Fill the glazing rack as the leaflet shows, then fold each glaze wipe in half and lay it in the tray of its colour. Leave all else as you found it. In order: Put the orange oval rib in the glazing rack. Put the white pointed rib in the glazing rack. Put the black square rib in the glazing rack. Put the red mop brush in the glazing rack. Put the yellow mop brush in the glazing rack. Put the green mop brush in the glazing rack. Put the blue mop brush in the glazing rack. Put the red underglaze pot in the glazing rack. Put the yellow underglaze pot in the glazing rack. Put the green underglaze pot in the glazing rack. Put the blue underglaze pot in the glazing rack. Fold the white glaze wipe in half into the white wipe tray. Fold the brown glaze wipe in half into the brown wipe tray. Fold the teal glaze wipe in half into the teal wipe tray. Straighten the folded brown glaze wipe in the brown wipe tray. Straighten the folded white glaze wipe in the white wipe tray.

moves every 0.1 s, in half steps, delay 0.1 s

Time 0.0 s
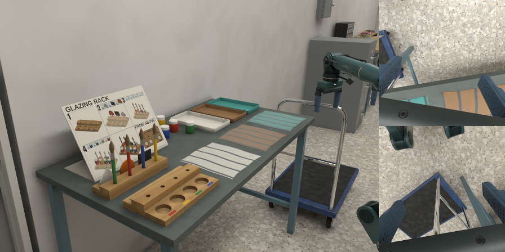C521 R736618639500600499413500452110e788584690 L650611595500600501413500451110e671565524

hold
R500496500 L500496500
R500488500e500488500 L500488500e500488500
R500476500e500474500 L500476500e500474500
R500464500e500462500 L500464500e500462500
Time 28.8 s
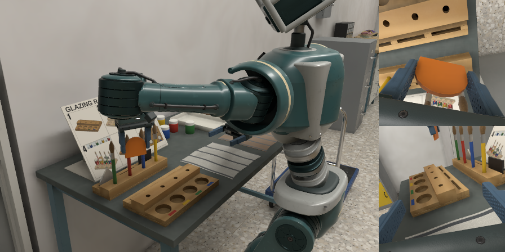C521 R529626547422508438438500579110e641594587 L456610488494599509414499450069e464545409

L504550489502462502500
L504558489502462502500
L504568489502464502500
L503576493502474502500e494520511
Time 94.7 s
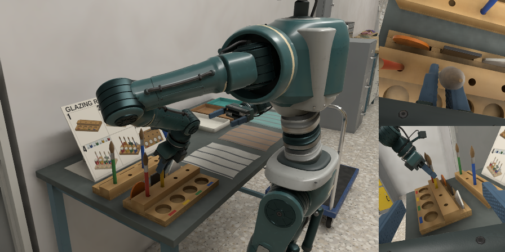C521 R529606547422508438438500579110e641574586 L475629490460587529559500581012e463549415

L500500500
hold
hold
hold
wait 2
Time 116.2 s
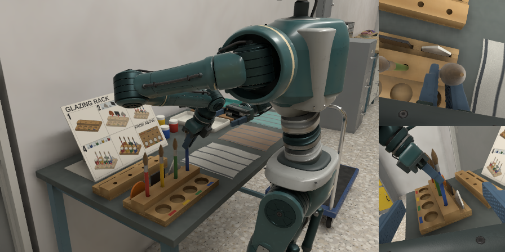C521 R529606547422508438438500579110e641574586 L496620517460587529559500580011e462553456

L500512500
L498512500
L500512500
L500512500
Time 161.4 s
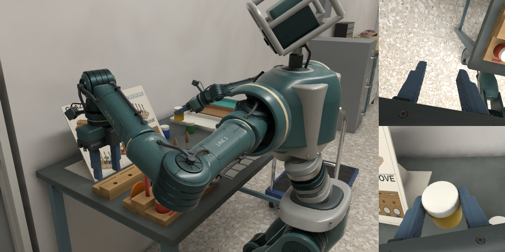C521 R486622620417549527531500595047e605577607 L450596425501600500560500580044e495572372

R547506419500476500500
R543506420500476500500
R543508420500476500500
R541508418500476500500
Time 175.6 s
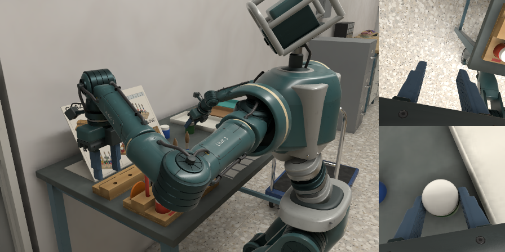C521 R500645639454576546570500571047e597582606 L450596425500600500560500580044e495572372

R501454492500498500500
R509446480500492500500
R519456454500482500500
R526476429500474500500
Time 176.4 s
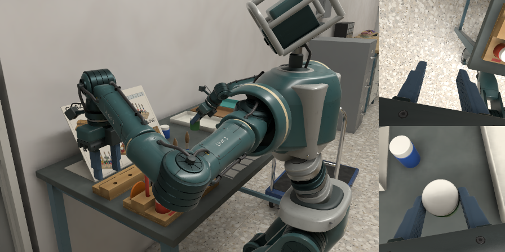C521 R507633617443576532548499588047e612576607 L450596425501600500560500580044e495572372

R525496410500466500500
R523498409498468500500
R521500409498468498500e522492498
R521500407500468498500e512492498
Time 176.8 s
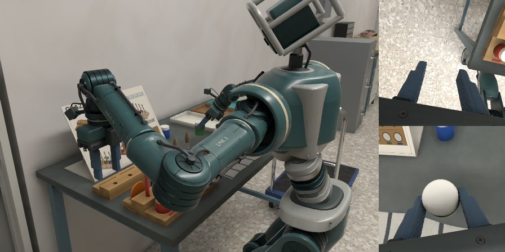C521 R512633598437576517526499597047e618575606 L450596425501600500560500580044e495572372

R517498408500468500500
R514500406500468500500
R510502407500468500500
R508502405500468500500
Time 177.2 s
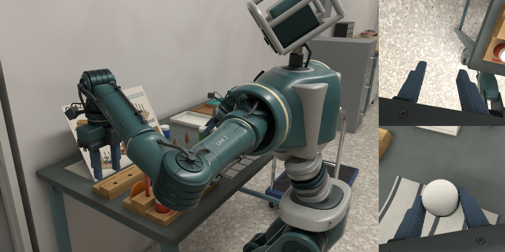C521 R515633578435576503503499600047e618575606 L450596425500600500560500580044e495571372

R510502407498470500500
R513502409498470500500
R509504409500470500500
R506508406500468500500
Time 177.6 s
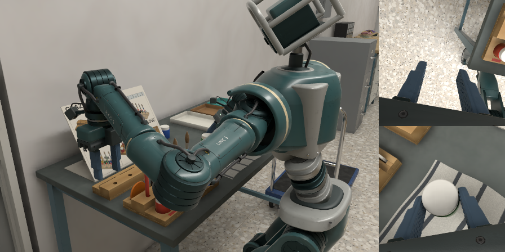C521 R517633561436576490483499599047e615577607 L450596425500600500560500580044e495571372

R506508406500468500500e450508503
R508506407500470500500
R509504409500472500500
R505504408500476500500
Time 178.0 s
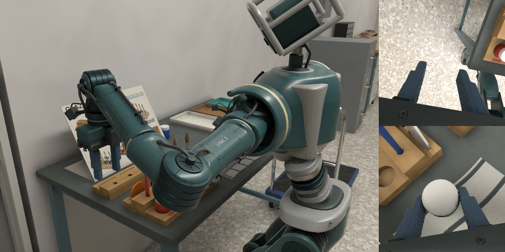C521 R518635542440576476462499592047e605579607 L450596425500600500560500580044e495572372

R497504409500482500500
R489504413500490500500
R479502414498498500500
R472500418498506500500
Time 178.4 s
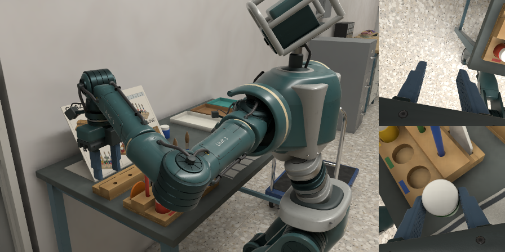C521 R517636523443576470452499588047e589584605 L450596425500600500560500580044e495571372

R464500423500510500500
R459498424500514500500
R453496427500516500500
R449498430500518500500
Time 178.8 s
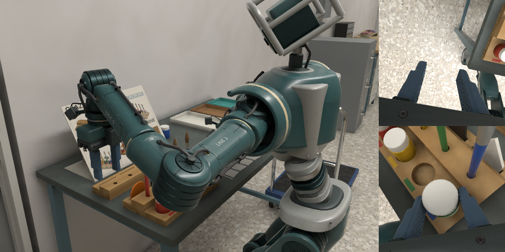C521 R508636505441577475461499592047e562594590 L450596425500600499560500580044e495571372

R451502439500516500500
R459508452498514502500
R470516469
R481520483500504500500
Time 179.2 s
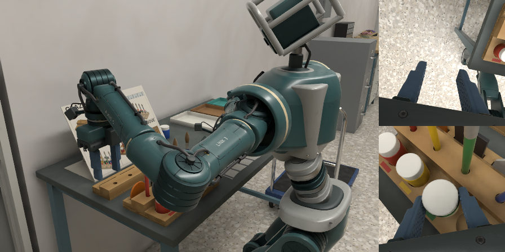C521 R500637495438576481470500595047e551597580 L450596425500600499560500580044e495571372

R491514493
hold
hold
hold
R502500502
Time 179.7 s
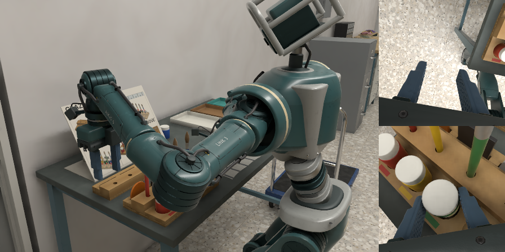C521 R498639493438576481470500596047e549599577 L450596425500600500560500580044e495571372

R504502501
R504504499
R502508500
R500510500
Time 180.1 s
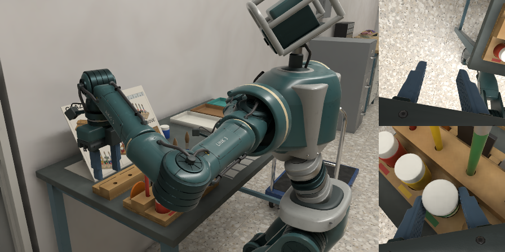C521 R498640493438576481470499596047e550599577 L450596425500600500560500580044e495571372

R500512500
R500510500
R500510500
R500510500
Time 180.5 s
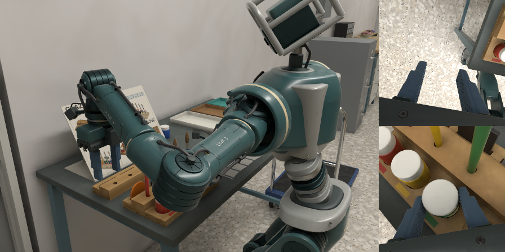C521 R498642493438576481470499596047e550600577 L450596425500600500560500580044e495572372

R502508500
R502506500
R500500500
hold
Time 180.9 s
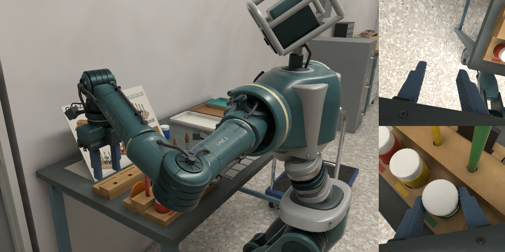C521 R498643493438576481470500596047e551601577 L450596425500600500560500580044e495571372

hold
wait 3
R500500500500500500514
R500500500500500500506
hold
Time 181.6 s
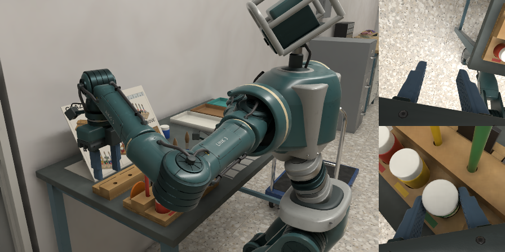C521 R498643493438576481470500596051e550601577 L450596425500600500560500580044e495572372

hold
hold
hold
R507486503
R515472507500498500505
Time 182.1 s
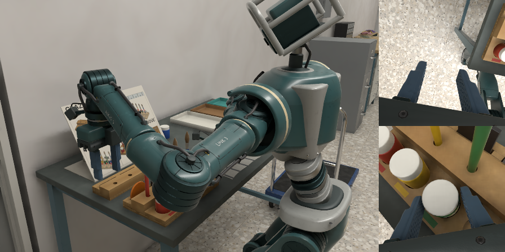C521 R499642493438576481470500596053e550600577 L450596425500600500560500580044e495572372

R528462520500494500500
R539466536500490500503
R546478557500484500500
R549490573500480500500
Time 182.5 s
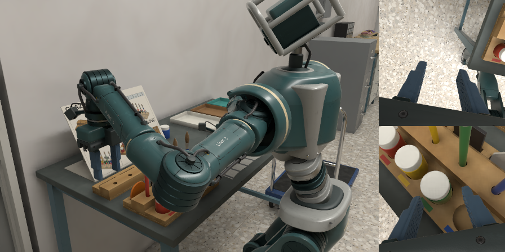C521 R505636499439576478465500594056e554596582 L450596425500600500560500580044e495571372

R549498583500482500500
R545498584500484500503
R537498587500488498500
R530496590
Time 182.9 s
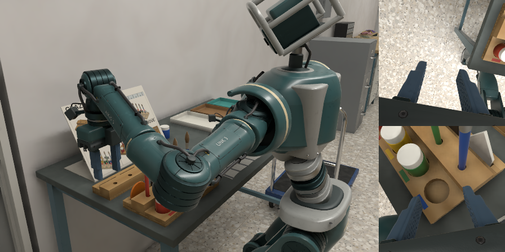C521 R516635518443576470453500588059e580585602 L450596425501600500560500580044e495572372

R519496596500502500500
R506496596500510500500
R490494597500520500500
R479492601500526500506
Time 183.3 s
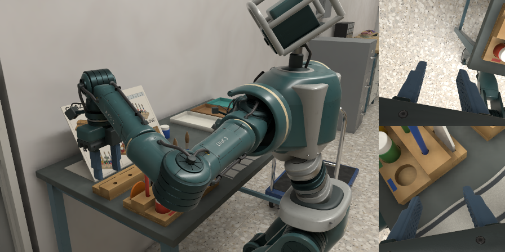C521 R517634538441576474459500591059e600578607 L450596425500600500560500580044e495572372

R473494602500532500500
R473494602500534500500
R475494602502536500497
R479494601502536500500
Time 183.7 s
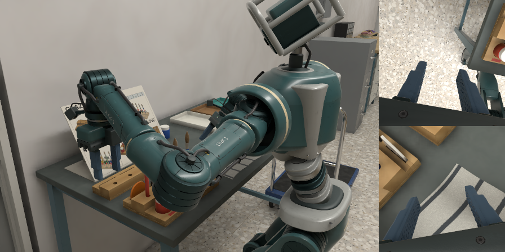C521 R512633559436576488481500598062e608575608 L450596425500600500560500580044e495572372

R476496599500536500500
R470494598500534500500
R466494599500534500500
R464494596500532500500
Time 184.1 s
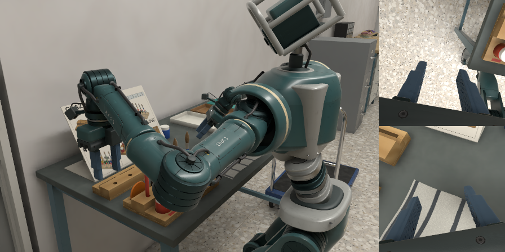C521 R506631580435576504506500600062e609574607 L450596425500600500560500580044e495571372

R459496594502530500504
R455498591502530500500
R449502584500528500500
R442504579500526500500
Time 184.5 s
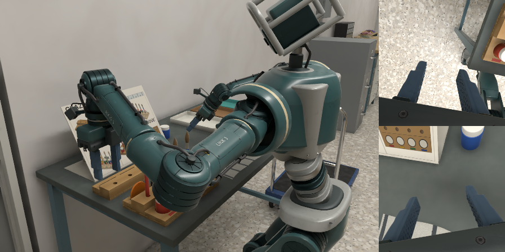C521 R497631600438576518528500596066e602575608 L450596425500600500560500580044e495571372

R436506574500522500500
R431510569502520500500
R431512560502518502503
R434510554500516502500
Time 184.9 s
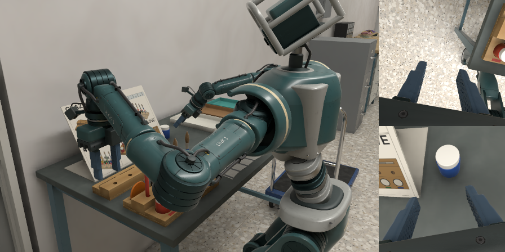C521 R483633614442576527542500591069e589576606 L450596425500600500560500580044e495571372

R449506543500512500495
R465506530502508500500
R482504515
R495502505500502502500
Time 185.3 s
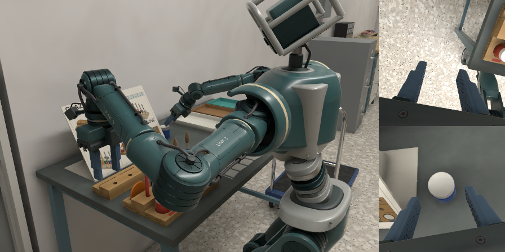C521 R475634621444576531548499588064e581578604 L450596425500600500560500580044e495571372

hold
hold
hold
hold
R496506501
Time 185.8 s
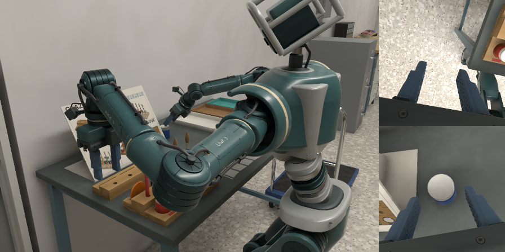C521 R475634621443576531548500588064e580578603 L450596425500600500560500580044e495571372

R492512501
R489520504
R485524507500500500503
R483530507
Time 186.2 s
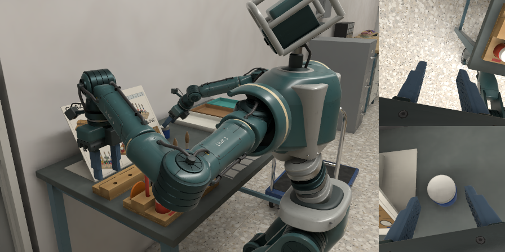C521 R473637622443576531548500588064e578579603 L450596425500600500560500580044e495571372

R483532505
R485530507
R483524507500502500503
R489520506500502498503
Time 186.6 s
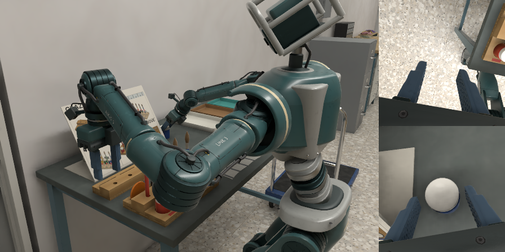C521 R469644624443576531548500587067e573583600 L450596425500600500560500580044e495571372

R492514503500500500495
R496506503
hold
hold
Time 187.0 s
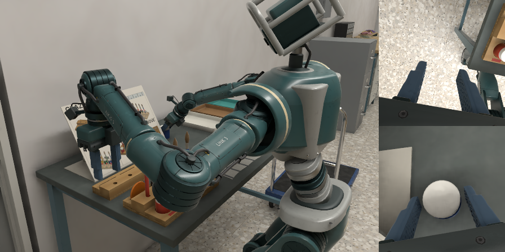C521 R468646624443576531548500588062e571584599 L450596425500600500560500580044e495571372

hold
hold
hold
R500500500500500500497
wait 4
R500500500500500500497
hold
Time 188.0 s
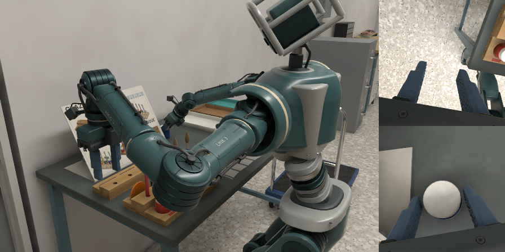C521 R468646624443576531548500588059e571584599 L450596425500600500560500580044e495571372

R500500500500500500497
hold
R500500500500500500497
hold
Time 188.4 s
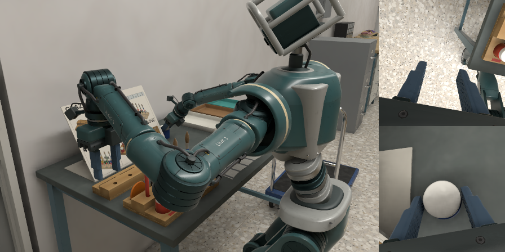C521 R468646624443576531548500588054e571584599 L450596425500600500560500580044e495571372

R500500500500500500497
hold
R500500500500500500497
hold
hold
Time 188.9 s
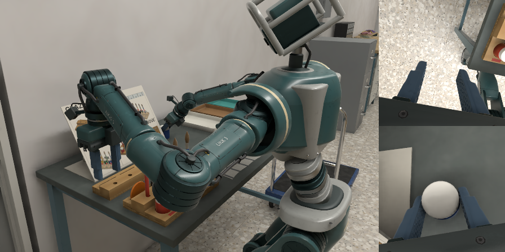C521 R468646624443576531548500587047e571584599 L450596425500600500560500580044e495571372

hold
hold
R500500500500500500495
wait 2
R500488500
R502472498
R507456493500498500500e514470512
R517450483500496500500
R539462467500492500500
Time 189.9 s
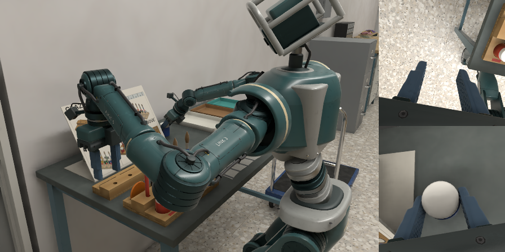C521 R469641623443576531548500588047e573581600 L450596425501600500560500580044e495572372

R557474452500486500500
R566486446500484500500
R567486440500484500500
R564490434500482498500
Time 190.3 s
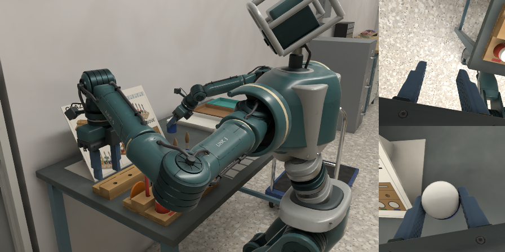C521 R479635615441576527541500591047e585577605 L450596425501600500560500580044e495572373

R559492429500478498500
R554498424500476500500
R551500420498474500500
R545502419498472500500
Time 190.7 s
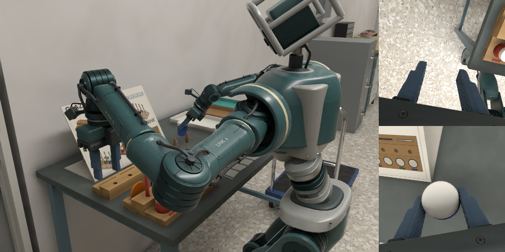C521 R491633600438576518527499596047e597576607 L450596425501600500560500580044e495572373

R540500416500470500500
R536502415500470498500
R534502413500470498500
R532502411500470500500e508496501
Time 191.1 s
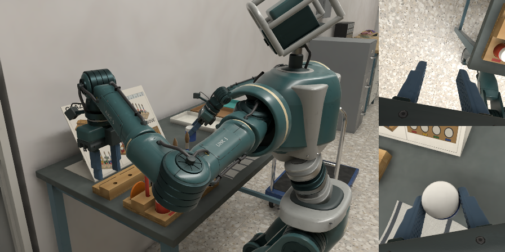C521 R500633583436576505507499600047e604576608 L450596425501600500560500580044e495572373

R532502411498470500500e502496500
R532500413498470500500
R534500413500470500500
R536500413500470500500
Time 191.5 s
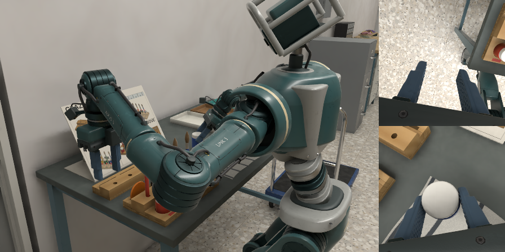C521 R507634564436576490485500599047e605576608 L450596425501600499560500580044e495572373

R538502412500470500500
R536504415500470500500
R534506413500472500500
R526504412500476500500
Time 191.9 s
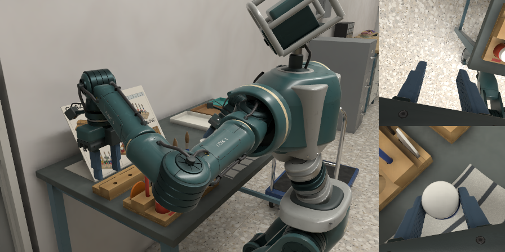C521 R515634546440576477464499593047e603577607 L450596425500600500560500580044e495572373

R515502412498480498500
R503504412
R491504412500498500500
R480504416500508500500
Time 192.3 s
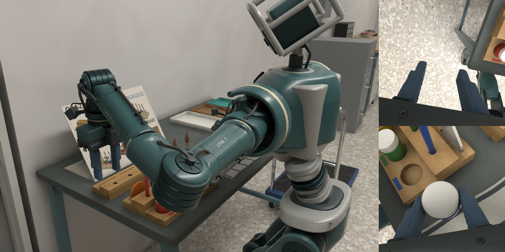C521 R518635526444577469452500587047e586584604 L450596425500600500560500580044e495572373

R472502420500516500500
R466502433500522502500
R465504447500524502500
R472514466498516500500
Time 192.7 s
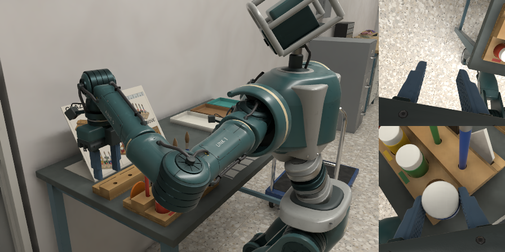C521 R512636510440577476462499593047e566593593 L450596425500600499560500580044e495572373

R482520481
R491514493
R498504498500500500500
hold
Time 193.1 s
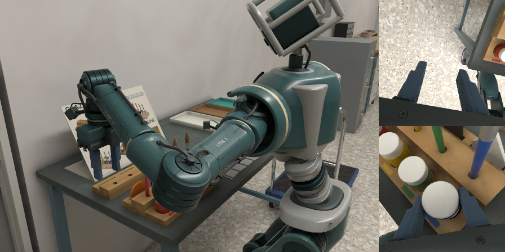C521 R508639507439576479467500594047e563596590 L450596425500600500560500580044e495572373

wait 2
R500502502
R501504504
R501508504
R500508502
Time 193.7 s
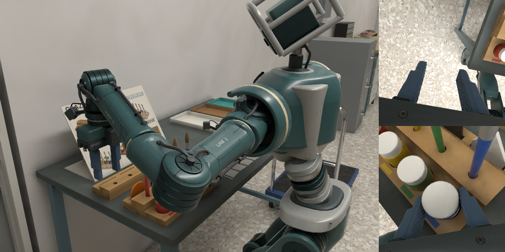C521 R508639507439577479467500594047e563596591 L450596425500600500560500580044e495572373

R500508500
R500508500
R500510500
R500512500
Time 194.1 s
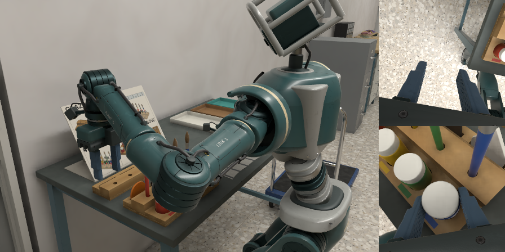C521 R508641507439576479467500594047e564597591 L450596425500600500560500580044e495572373

R500512500
R500510502
R500506502
R500504500
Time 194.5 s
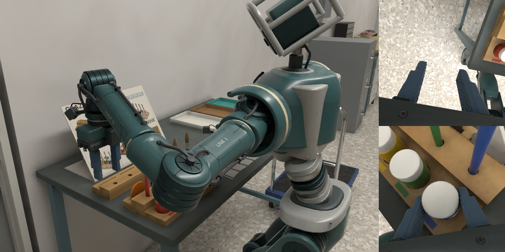C521 R508644507439577479467500594047e565598591 L450596425500600500560500580044e495572373

hold
R500500500
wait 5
R500500500500500500515
R500500500500500500506
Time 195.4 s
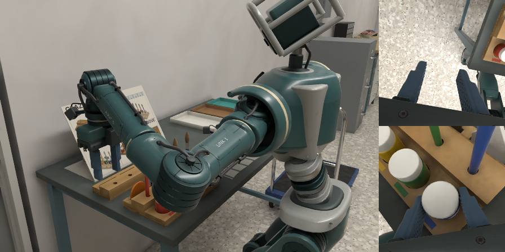C521 R508644507439576479467500594047e565598591 L450596425500600500560500580044e495572373

hold
hold
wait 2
R504486501
R511472504502500500500
